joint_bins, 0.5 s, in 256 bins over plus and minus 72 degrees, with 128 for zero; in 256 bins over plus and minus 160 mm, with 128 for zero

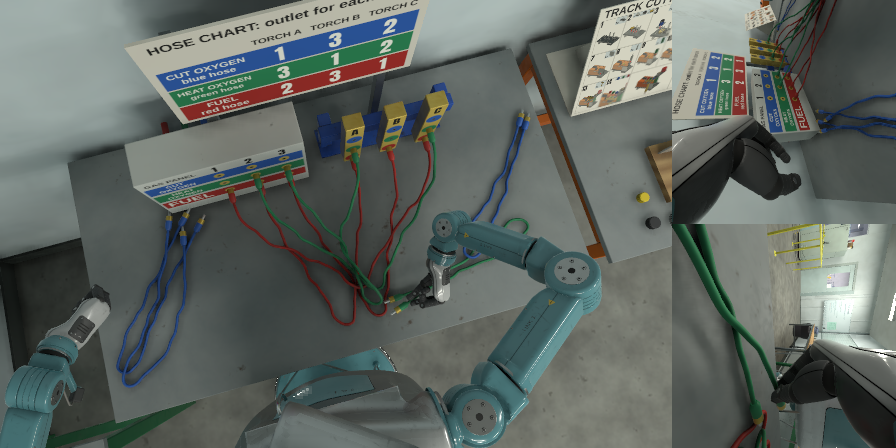R joints 90 63 -122 102 -46 81 -4, 264 -261 44, -13 69 -71, -99 -15 3, 0, tips 14 41 126, 16 57 127, 7 44 64. L joints 98 98 -87 126 86 -43 -45, 448 402 255, 57 30 -77, -47 88 0, 10, tips 15 -29 124, 15 -64 126, 7 -43 74. Torso joints 349. Base. Camera 270 -60 1274, 18 -6 -98, -28 -96 0

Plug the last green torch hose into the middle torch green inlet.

146 155 140 141 141 122 166 0 129 134 124 129 123 124 128 129 127 128 128 128 128 128 128 128 27 128 128 128 128 128 128 128 128 128 128 128 128 128
